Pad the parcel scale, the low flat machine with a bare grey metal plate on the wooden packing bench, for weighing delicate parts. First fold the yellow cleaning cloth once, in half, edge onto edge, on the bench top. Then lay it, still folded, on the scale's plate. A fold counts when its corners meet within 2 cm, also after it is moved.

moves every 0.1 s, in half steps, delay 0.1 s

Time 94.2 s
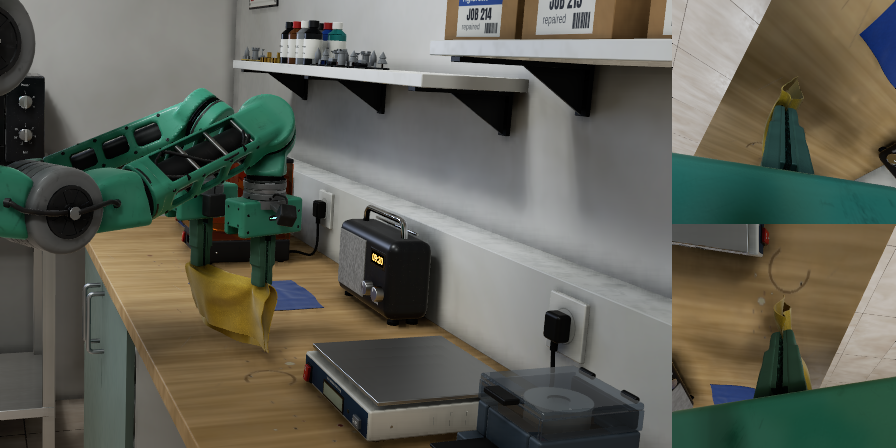C510 R476589584501600501426501433002e418547513 L449589614500600500574500568002e360557603

R543542538e513506515 L543542538e536506504
R580562572e528492531 L580562572e571514512
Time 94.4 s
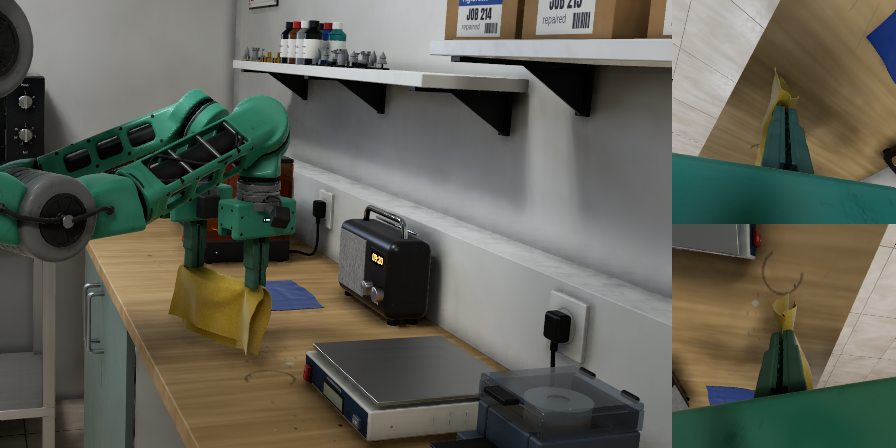C510 R475591584500600500426500433002e417549512 L448591614500600500574500568002e359557603

R596570583 L596572583
R596582583 L594584583
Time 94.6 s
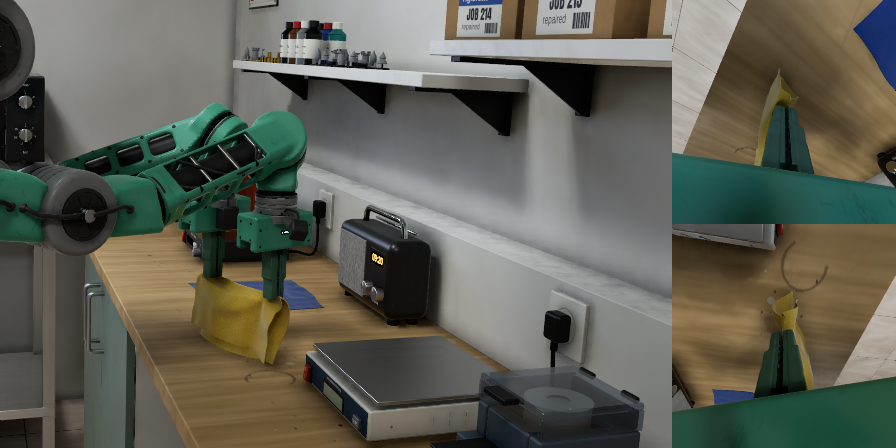C510 R483597591501600501426501432002e421548517 L457597621500600500574500568002e365558604

R594590583 L591590580
R582588572 L580588572
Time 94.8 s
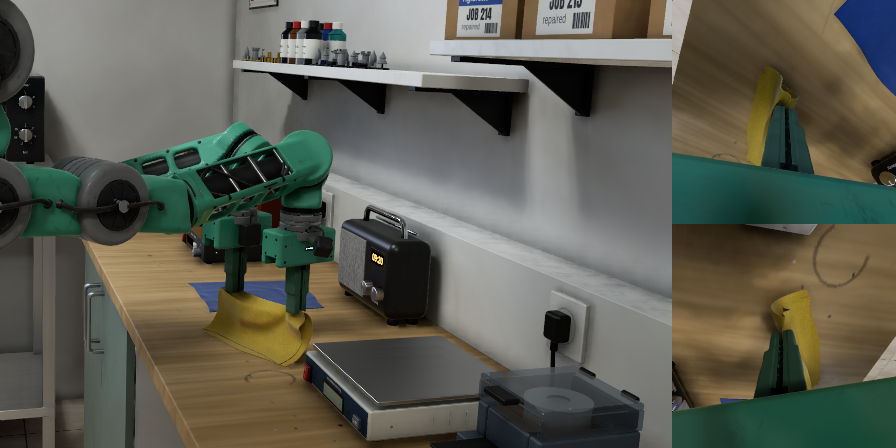C510 R492605599500600500426499432002e429546525 L465605629499600500574501568002e373560606

R563576555 L563576557
R545554539 L546554541
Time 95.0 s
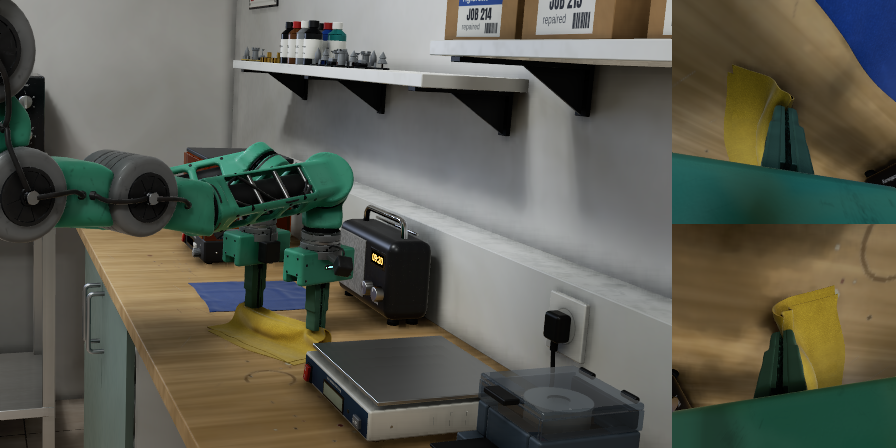C510 R499613606499600499426499432002e436545533 L472613635499600500574501568002e381562609

R525534524 L527532525
R513518513 L514518511
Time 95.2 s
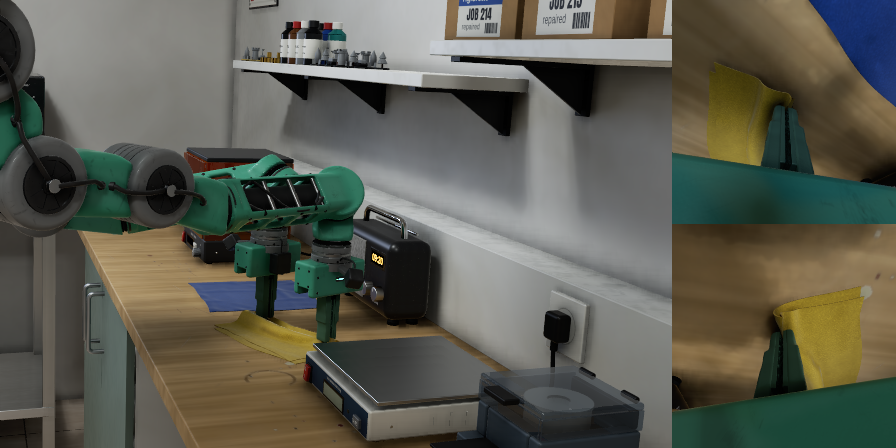C510 R503618609500600500426499433002e441543538 L476618639499600500574501568002e386562611

hold
hold
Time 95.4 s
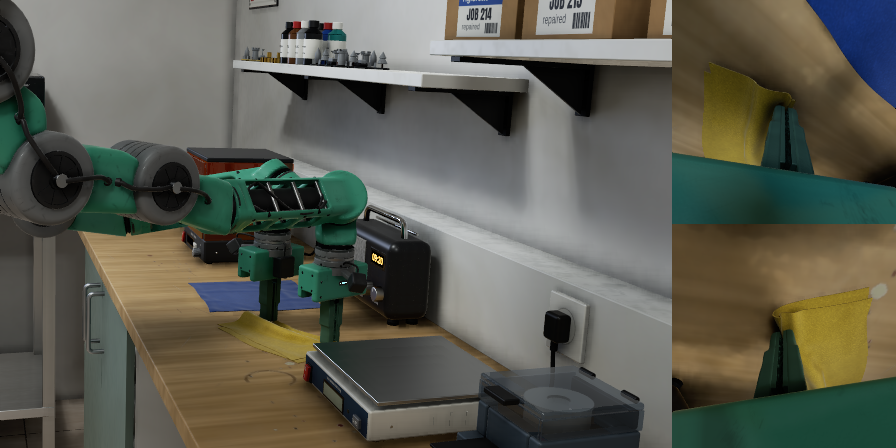C510 R504619610500600500426500433002e442542540 L477619640499600500574500568002e387563612

L500500500
hold
hold
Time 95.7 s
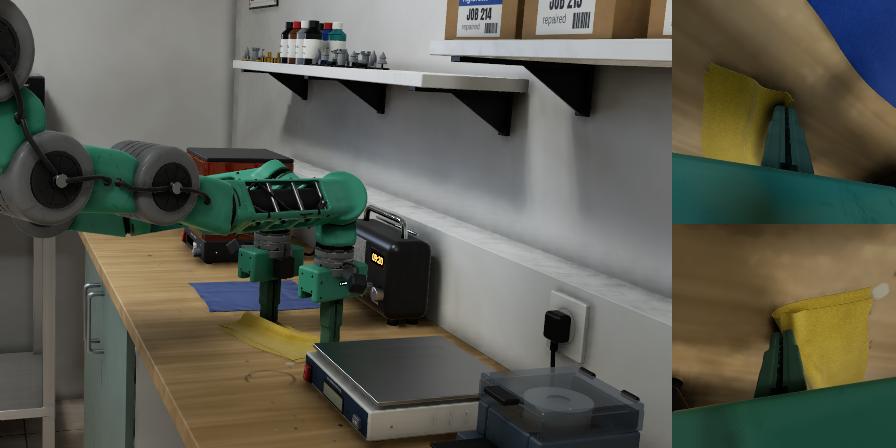C510 R504619610500600500426500433002e442542540 L477619640500600500574500568002e387563612

hold
R500498498500500500512 L500498500500500500512
R500496500500500500522 L500496500500500500522
R504494501 L502492502
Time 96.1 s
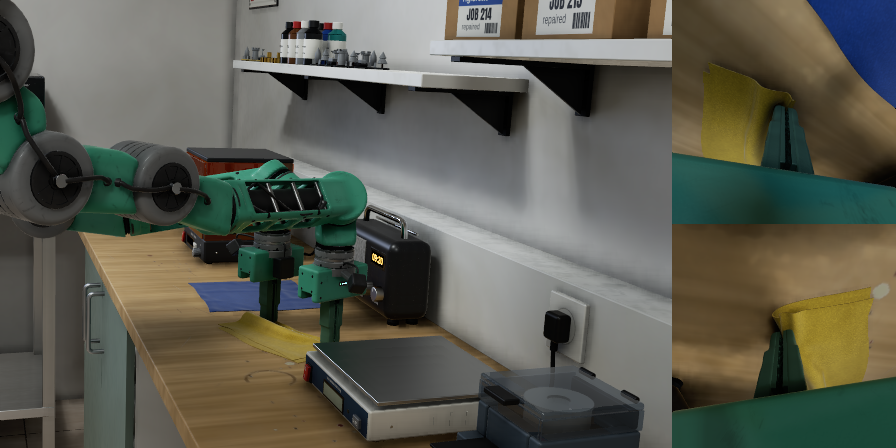C510 R504619610500600500426500433002e442542540 L477619640500600500574500568002e387563611

R505492505 L505492505
R509492506 L508492508
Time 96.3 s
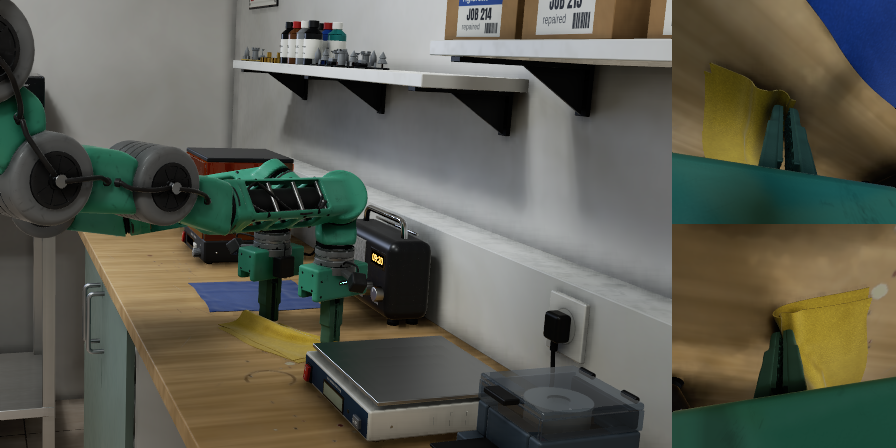C510 R504619610500600500426500433002e442542540 L477619640500600500574500568009e387563612

R508490508 L508492508
R507484506 L507486506
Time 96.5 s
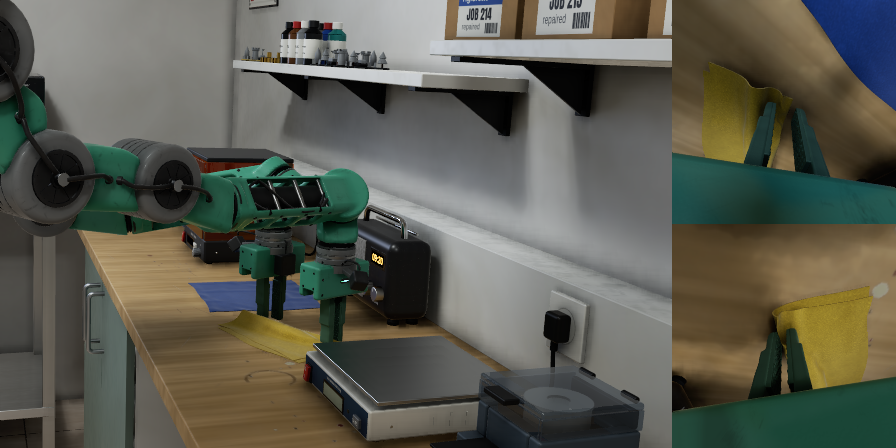C510 R505618611500600500426500433013e443541540 L478618640500600500574500568024e388562612

R503478505 L503478503
R502478502 L502476500
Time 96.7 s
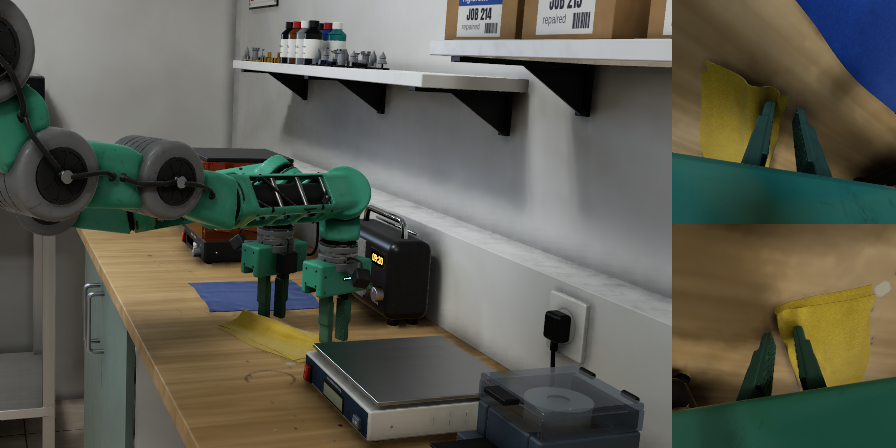C510 R505617612500600500426500433024e444540541 L478617641500600500574500568024e389562612

R500482500 L500482500
R500490500
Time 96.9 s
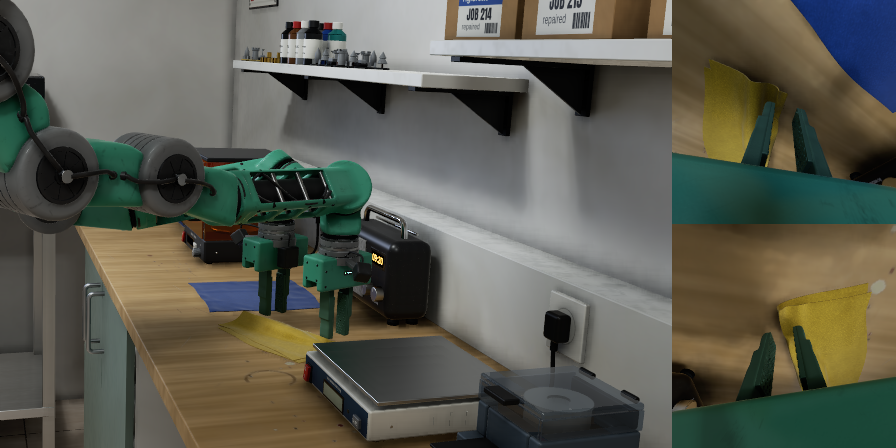C510 R506615612500600500426500433024e444539541 L479614641500600500574500568024e389561612

L500496500
hold
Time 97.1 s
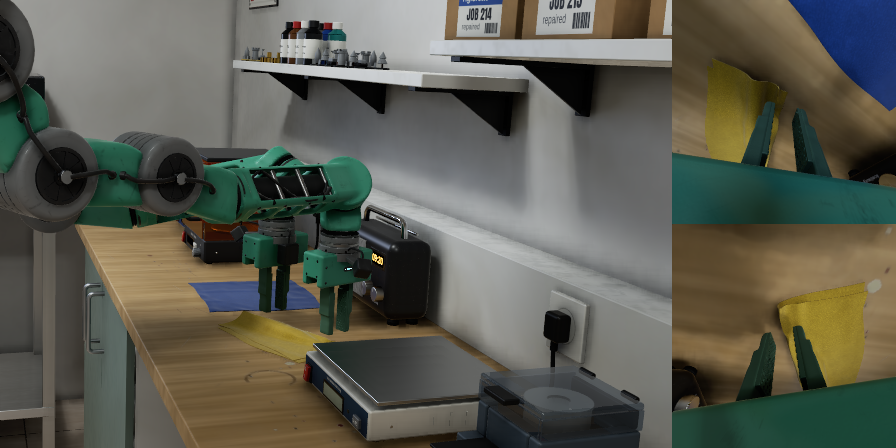C510 R506613612500600500426500433024e444539541 L479613641500600500574500568024e389561612

hold
hold
R502514498500496500500 L499514496500498500500
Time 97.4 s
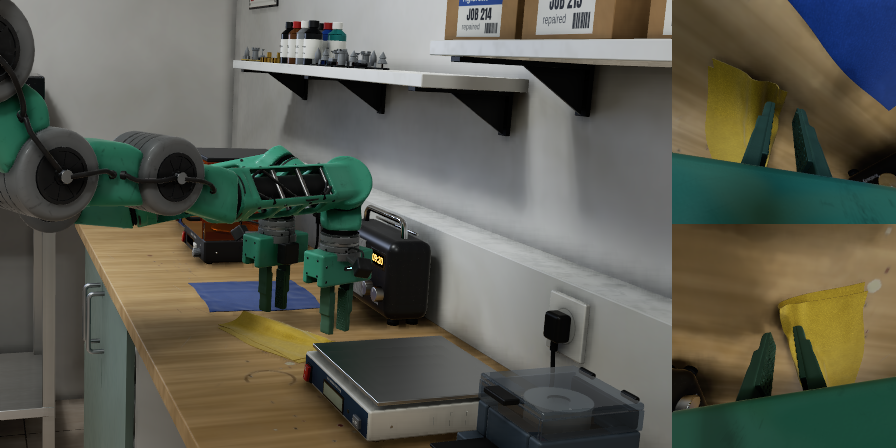C510 R506613612500600500426500433024e444539541 L479613641500600500574500568024e389561612

R504526499500494500500 L499526494500494500500
R503534497 L497534493
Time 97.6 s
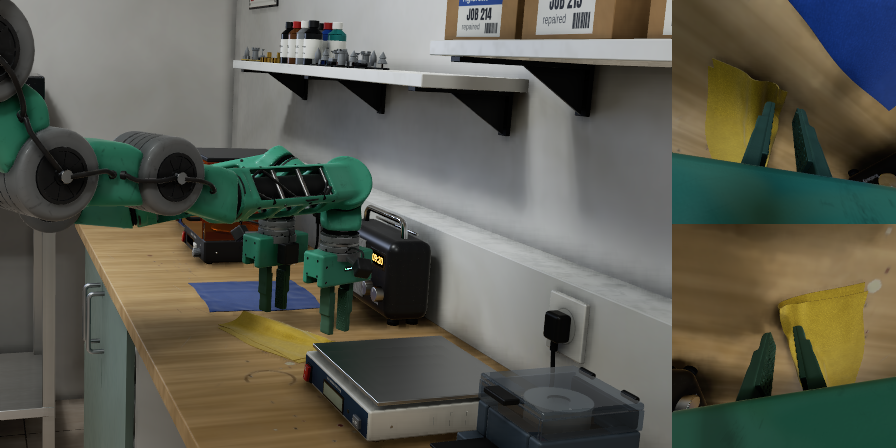C510 R506614612500600500427500432024e444539541 L479614641500600500573500568024e389561612

R502528498500498500492 L499528496500498500492
R500518500 L500520498
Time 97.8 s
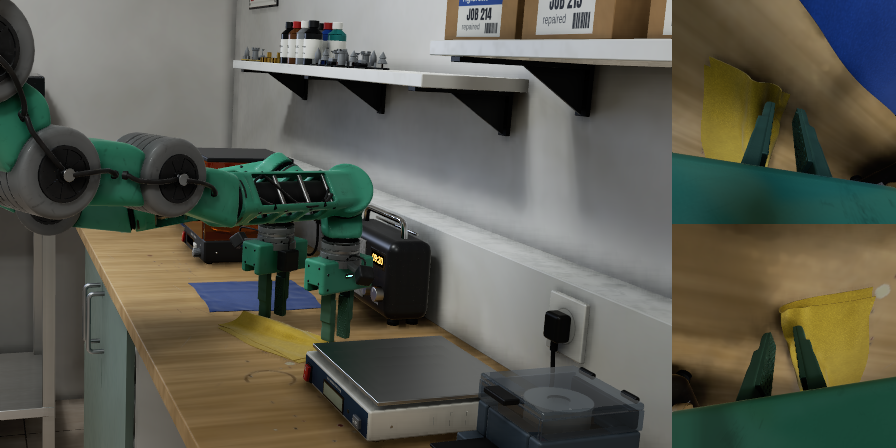C510 R506617612500600500428500431024e444540541 L478617640500600500572500570024e389562612

R500510500500500500485 L500510500500500500485
R497504497 L498506500
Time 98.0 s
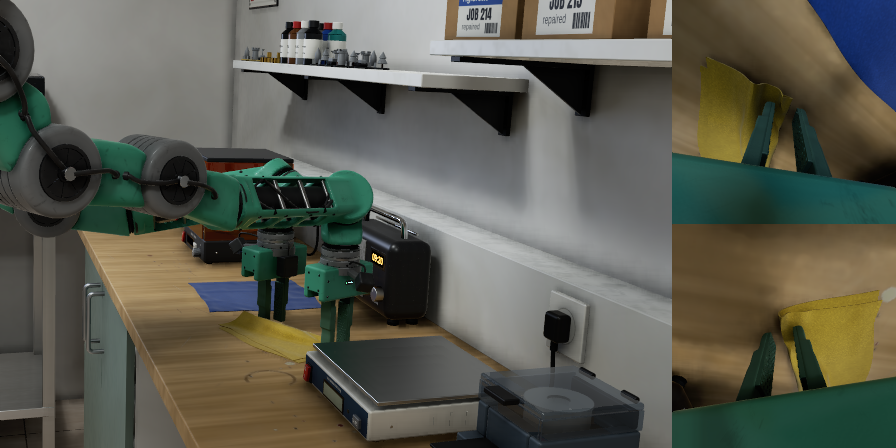C510 R506619612500600500428500430024e445540541 L478619640500600500572500569024e388563612

R495504495500500500477 L493506494500500500479
R492504492 L492504492
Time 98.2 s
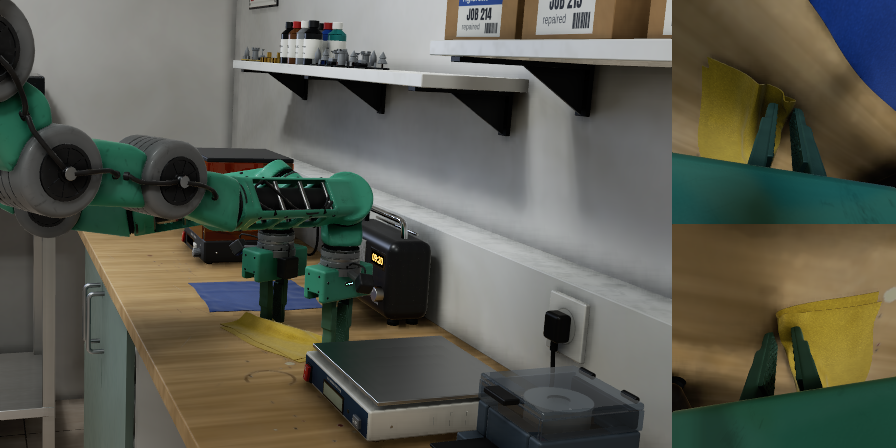C510 R506620611500600500428500431016e444541541 L478619640500600500572500570013e388563612

R491502494 L492502492
R492504492 L493502494
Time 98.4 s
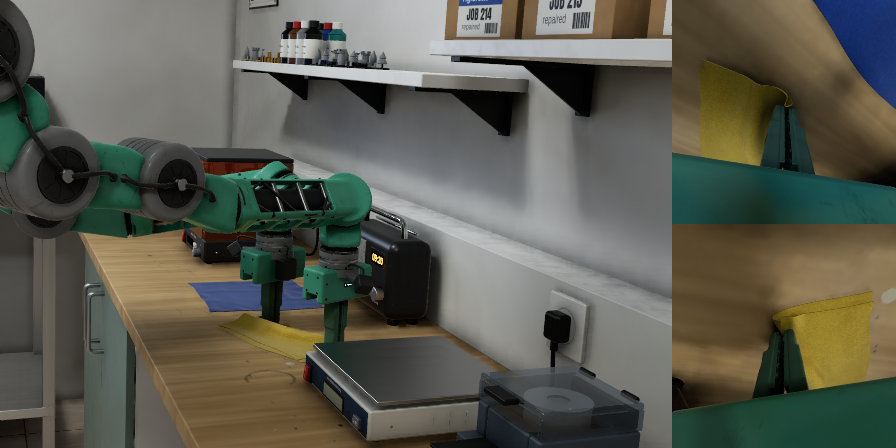C510 R506620611500600500428500431003e444541541 L478620639500600500572500569003e387563612

L493502494
R497504495
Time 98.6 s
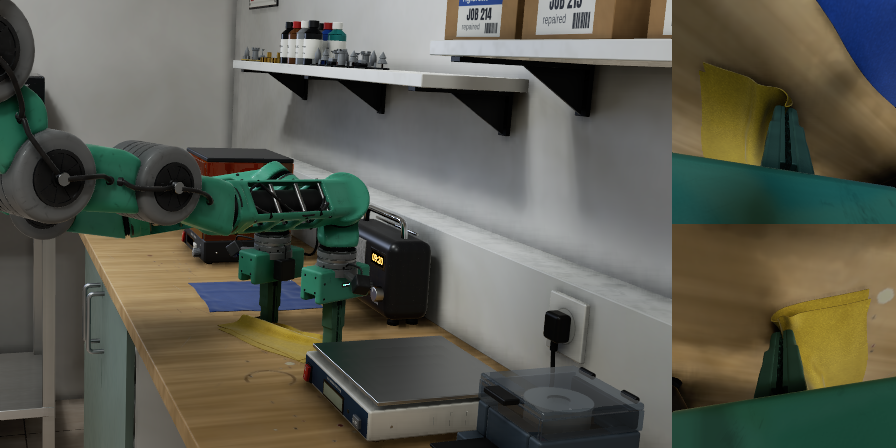C510 R505620610500600501428500431002e443542540 L477620639500600500572500569002e387563611

hold
hold
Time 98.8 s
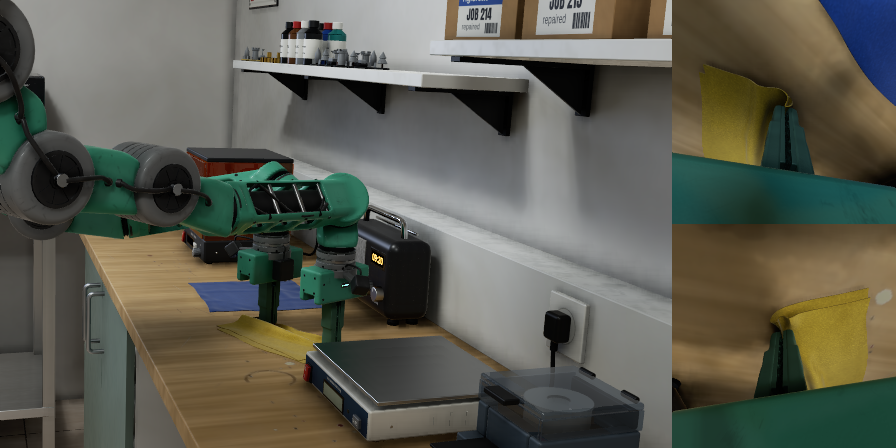C510 R505620610500600500428500430002e443543539 L477620638500600500572500569002e386564611

hold
R492482492e490514490 L491482494
R483460484e482520481 L485460486
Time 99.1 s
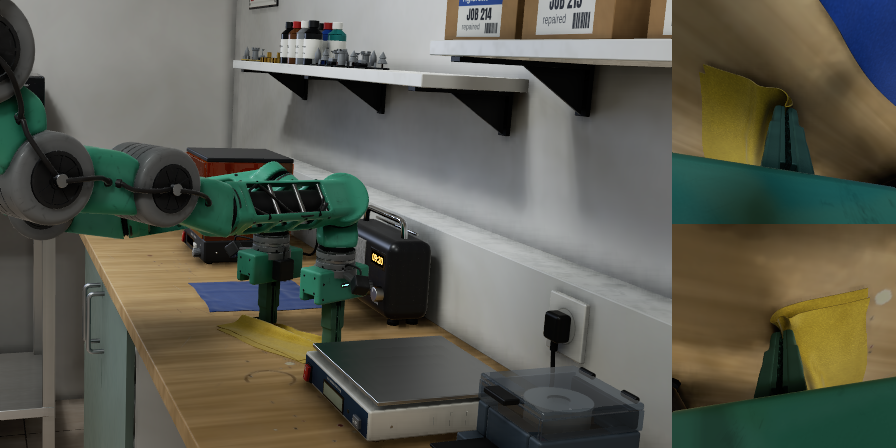C510 R505620610500600500428500430002e443543539 L477620638500600500572500569002e386564611

R475436476 L476434478
R468428470 L471424473
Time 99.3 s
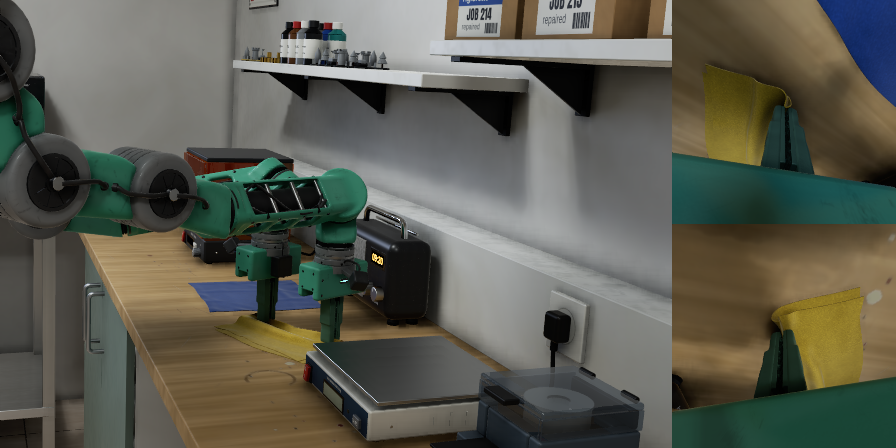C510 R503617609500600501428501431002e441545538 L476617638500600500572500569002e385563611

R457422462498506500500 L464420467500506500500
R442422450498514502500 L456422459500514502500
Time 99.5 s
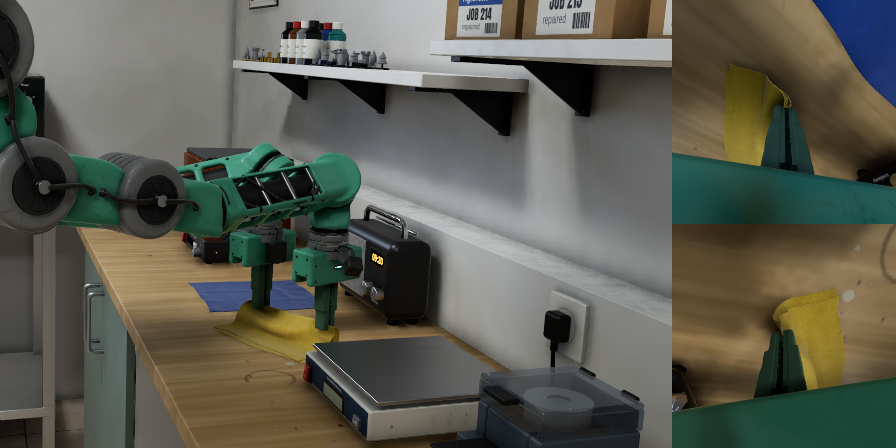C510 R501610606500600501428501431002e438546534 L473610635500600500572499569002e383561610

R429424441498518502500 L449426454500518502500
R424430436500520502500 L450432450500520502500
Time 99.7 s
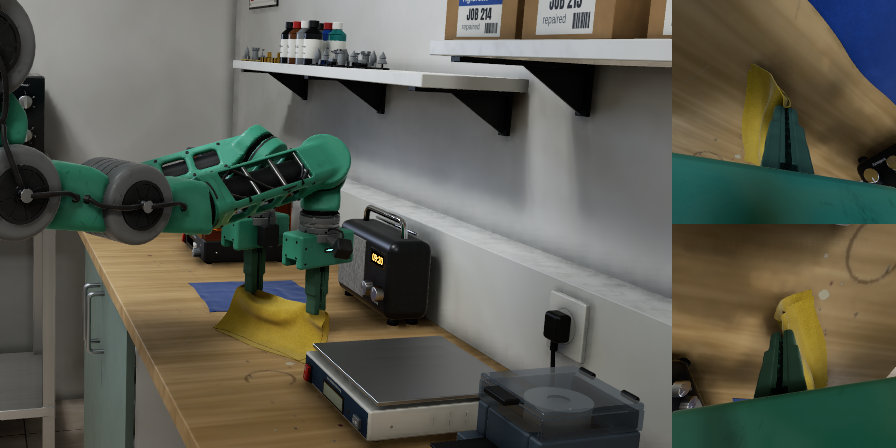C510 R498604603501600500427501432002e434548530 L470604633501600500573499568002e379559608

R435436426500522502500 L460438442500522500500
R448444412500524502500 L475446431500524500500
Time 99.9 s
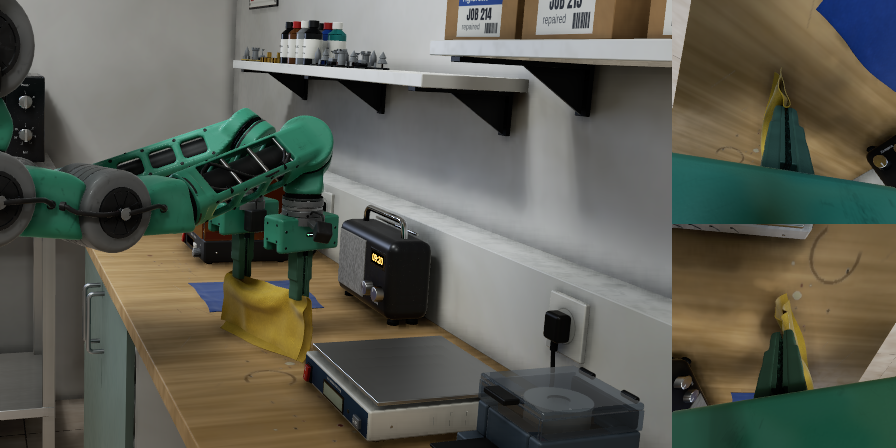C510 R489596596501600501422501438002e428549524 L464596627500600500578500562002e375557607

R474462396498524502500 L501464416500522502500
R497480387498522502500 L524480403500522502500
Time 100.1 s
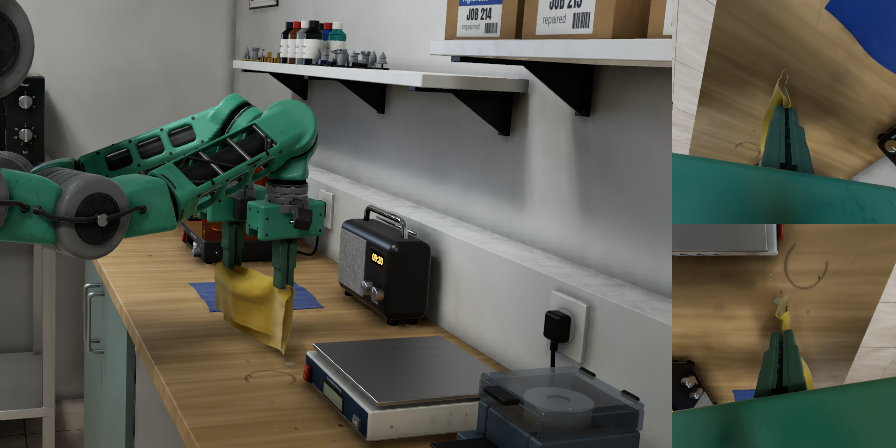C510 R484590588500600501417501444002e424550518 L461590621501600500583499556002e372555605

R517494381498520502500e480504463 L540492396500520502500e536488488
R524500384498520502500e473510449 L548496398498520500500e540492485
